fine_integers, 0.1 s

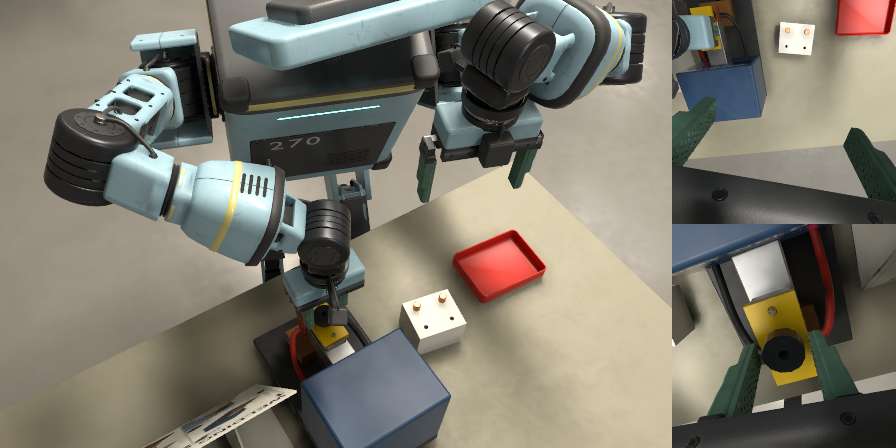R 438 -63 171, 0 0 -100, 25 -97 0, 42. L 460 117 465, 0 0 -100, 0 100 0, 110. Base. Camera 966 -173 1091, -60 14 -79, 21 98 2
43764,-6349,17124,-31153,-3989,19,4248,45963,11691,46539,25,-31399,0,11000,0,0,0

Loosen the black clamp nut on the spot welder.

43763,-6388,17236,-31226,3312,-67,4247,45963,11695,46650,20,-31407,-1,11000,1,2,0
